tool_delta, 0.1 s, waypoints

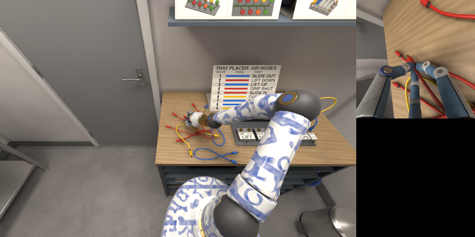R 66 692 575, -42 68 61, 39 74 -56, 5, tips 0 -12 147, 7 5 147, -11 4 147. Base. Head 0 50. Camera 734, 0 77 64, 100 0 0

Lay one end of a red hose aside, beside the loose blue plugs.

R501485466474494491495t500500500i491498496m513501495 B500500500 E499500
